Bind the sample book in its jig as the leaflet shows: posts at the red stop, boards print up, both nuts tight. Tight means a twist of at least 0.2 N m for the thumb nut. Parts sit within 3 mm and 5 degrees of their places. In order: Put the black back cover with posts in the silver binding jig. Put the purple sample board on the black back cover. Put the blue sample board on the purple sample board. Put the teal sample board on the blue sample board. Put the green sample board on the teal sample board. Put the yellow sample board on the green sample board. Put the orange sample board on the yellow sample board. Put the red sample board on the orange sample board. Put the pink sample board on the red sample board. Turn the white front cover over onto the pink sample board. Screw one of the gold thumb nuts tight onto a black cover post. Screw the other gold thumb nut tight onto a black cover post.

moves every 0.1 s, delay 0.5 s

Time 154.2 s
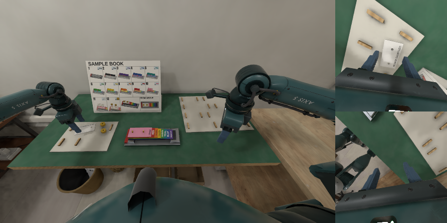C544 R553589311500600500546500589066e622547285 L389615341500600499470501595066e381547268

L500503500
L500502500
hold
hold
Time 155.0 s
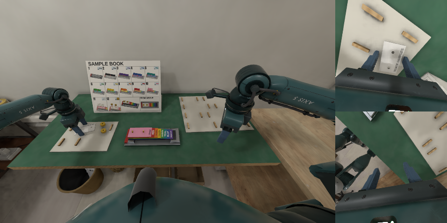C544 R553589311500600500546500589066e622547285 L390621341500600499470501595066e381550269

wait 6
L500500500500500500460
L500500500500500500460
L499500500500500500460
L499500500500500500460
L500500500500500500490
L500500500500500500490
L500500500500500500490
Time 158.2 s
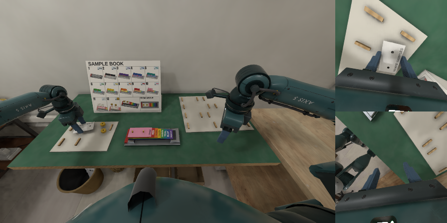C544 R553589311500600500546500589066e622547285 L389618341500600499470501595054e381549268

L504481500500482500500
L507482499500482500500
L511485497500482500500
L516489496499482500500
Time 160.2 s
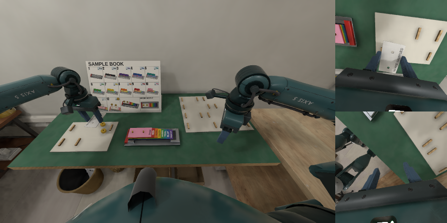C544 R553589311500600500546500589066e622547285 L417599337501600500400501508054e382541270

L519500498500483500500
L520499498500482500500
L520499498500482499500
L520500497500482499500
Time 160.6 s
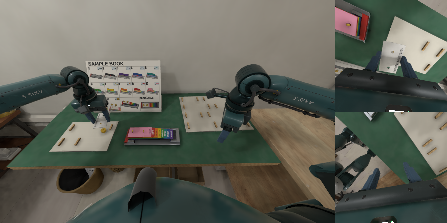C544 R553589311500600500546500589066e622547285 L426599336500600500402500481054e384540273

L520500497500482500500
L520499497500482500500
L520499497500482500500
L519499496499483500500
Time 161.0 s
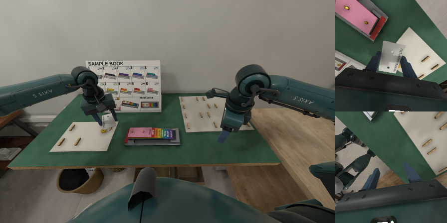C544 R553589311500600500546500589066e622547285 L435598335500600500411501455054e387540276

L519499496499482500500
L520499496500482500500
L520499496500482500500
L519499497500482500500e510496509
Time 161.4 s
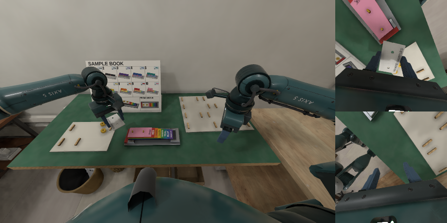C544 R553589311500600500546500589066e622547285 L444598334501600501427501432054e390541280

L519500497500482500500
L520500497500482500500
L521500496500482500500
L520500497500483500500
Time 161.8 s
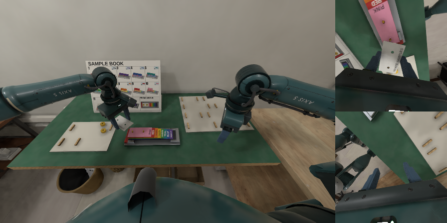C544 R553589311500600500546500589066e622547285 L452598332500600500448500415054e394541283

L517503497500484500500
L514506498500485500500
L508509499500489500500
L503510500500494500500
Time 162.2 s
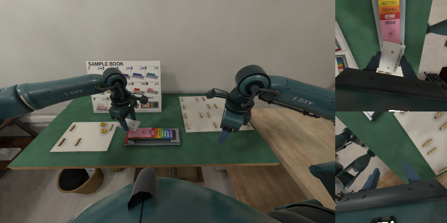C544 R553589311500600500546500589066e622547285 L461598331500600500473500404054e399540287

L501509500
L501507500500499499500
L500505500
L499503501
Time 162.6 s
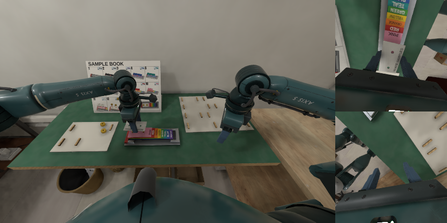C544 R553589311500600500546500589066e622547285 L468600330500600500497500400054e404541290

L500501501
hold
hold
hold
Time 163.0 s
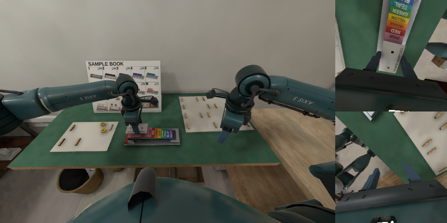C544 R553589311500600500546500589066e622547285 L469604329501600500501500400054e404543291

L500501500
L501502500
L501504501
L501504501
L501505500
L501505500
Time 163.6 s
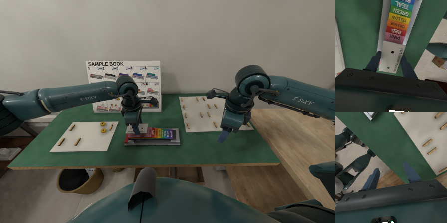C544 R553589311500600500546500589066e622547285 L468604330501600500501500400054e404544291

L500504500
L500502500
L500502500
hold
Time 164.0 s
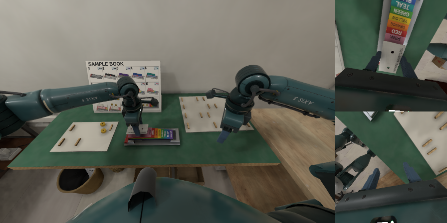C544 R553589311500600500546500589066e622547285 L469605330501600500501500400054e405544291

hold
L499500500
hold
L500500500
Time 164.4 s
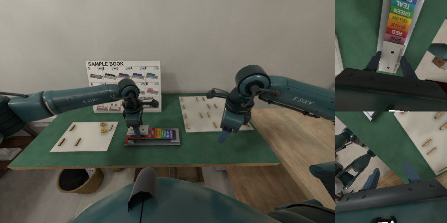C544 R553589311500600500546500589066e622547285 L469607330501600500501500400054e405545291

hold
hold
hold
L500501500
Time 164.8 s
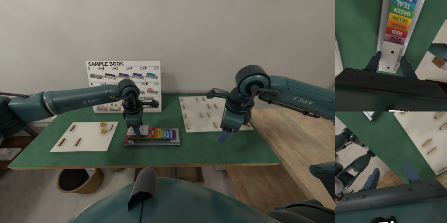C544 R553589311500600500546500589066e622547285 L469607330501600500501500400054e405545291

L500503500
L500505499
L500504499
L501503500
L501502500
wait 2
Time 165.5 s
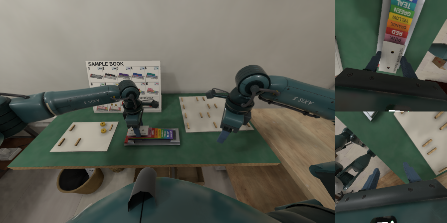C544 R553589311500600500546500589066e622547285 L469608330501600500501500400054e405546291

hold
hold
L500501500
L499501500
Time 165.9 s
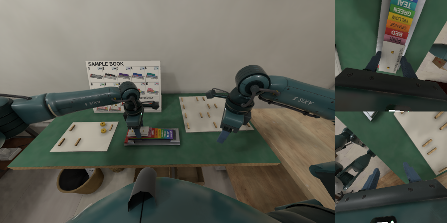C544 R553589311500600500546500589066e622547285 L469610330501600500501500400054e405546291

L499501501
L500501501
L501502501
hold
L500501500
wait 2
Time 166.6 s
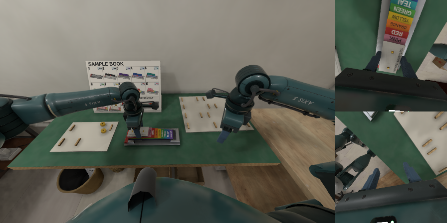C544 R553589311500600500546500589066e622547285 L469610330501600500501500400054e405547291

hold
hold
L500500499
hold
L499500499
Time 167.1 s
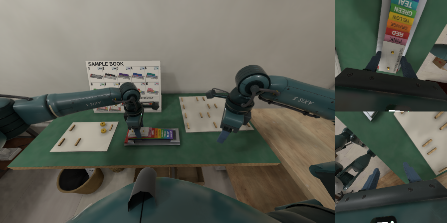C544 R553589311500600500546500589066e622547285 L469611330501600500501500400054e405547291

hold
L500501500
hold
hold
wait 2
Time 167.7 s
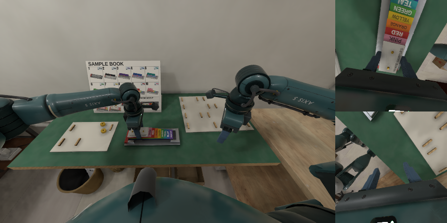C544 R553589311500600500546500589066e622547285 L469611330501600500501500400054e405547291

L501501500500500500515
L501501500500500500512
hold
hold
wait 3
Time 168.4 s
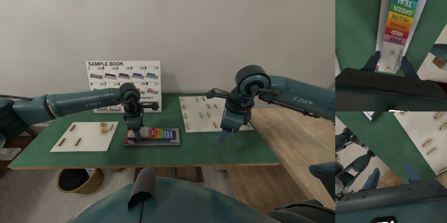C544 R553589311500600500546500589066e622547285 L469611330501600500501500400064e405547291

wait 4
L500499502
L500499503
L500500503
hold
L500500501
hold
L500500501
L500500501
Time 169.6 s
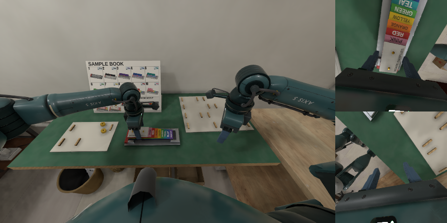C544 R553589311500600500546500589066e622547285 L469611330501600500501500400066e405547291

L500500501
hold
hold
hold
hold
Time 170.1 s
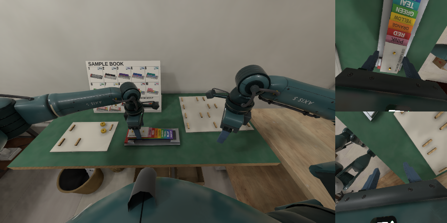C544 R553589311500600500546500589066e622547285 L469611331501600500501500400066e406547291

L501500500
hold
hold
hold
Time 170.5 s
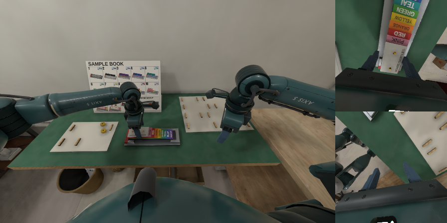C544 R553589311500600500546500589066e622547285 L469611331501600500501500400066e406547291

hold
L501500500
hold
hold
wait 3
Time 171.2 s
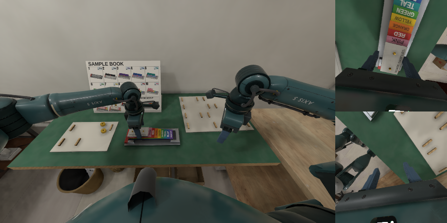C544 R553589311500600500546500589066e622547285 L469611331501600500501500400066e406547291

L500499499
L499497498
L497495498
L496495498
L495496499500500501464
L496497500
L497499500
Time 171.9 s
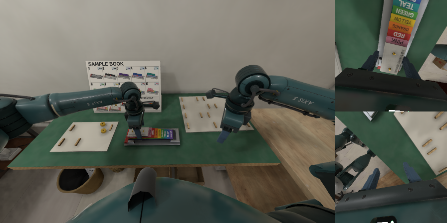C544 R553589311500600500546500589066e622547285 L470610331501600500501500400066e406547291

hold
hold
L500501500
hold
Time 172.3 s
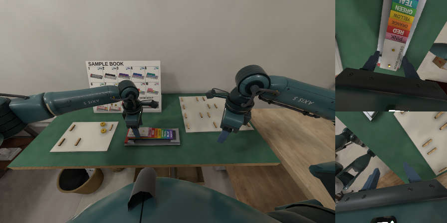C544 R553589311500600500546500589066e622547285 L468608331500600500501500400058e405546291

L500502500
L500503500
L501503499
L501503499
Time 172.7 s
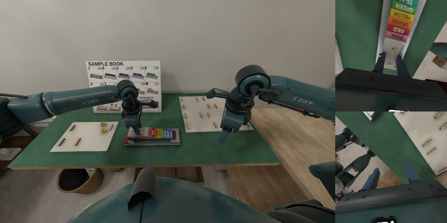C544 R553589311500600500546500589066e622547285 L467608331500600500501500400030e404546290

L501503500
L500503500
hold
hold
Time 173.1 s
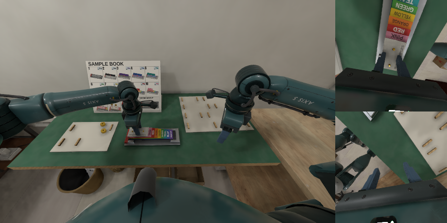C544 R553589311500600500546500589066e622547285 L467609331500600500501500400030e404546290

L501501499
hold
L501500499
hold
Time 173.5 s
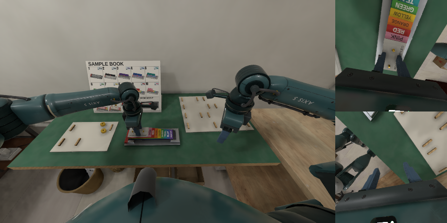C544 R553589311500600500546500589066e622547285 L467611330500600500501500400030e405547291

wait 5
L501496499
L500490499
L499483500
L495478501500500500510
L484480503
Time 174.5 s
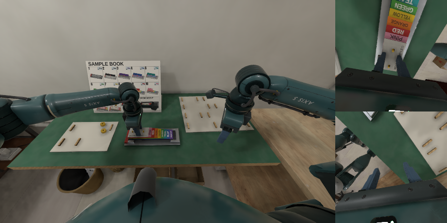C544 R553589311500600500546500589066e622547285 L468610330500600500501500400030e405547291

L472485505
L463492506
L457497506
L455499508
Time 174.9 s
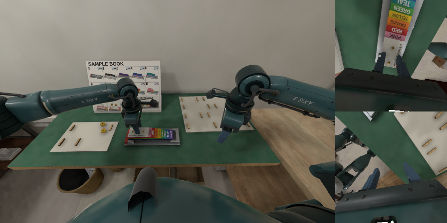C544 R553589311500600500546500589066e622547285 L468605330500600501501501400030e404545290

L455499509e481496483
L457500508500500500500
L458500507
L459501505
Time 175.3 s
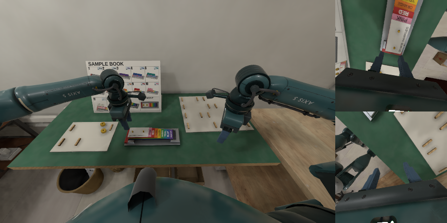C544 R553589311499600500546500589066e622547285 L454599332500600500501500400040e397542286

L460502504
L470508504
L480515503
L489517502
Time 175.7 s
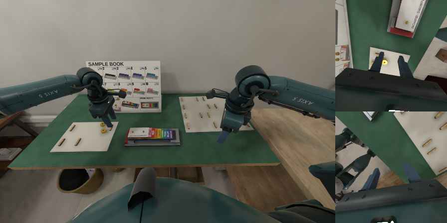C544 R553589311499600500546500589066e622547284 L435600335500600500501500400040e388541278

L496515501
L500513500
L500512499
L500509500
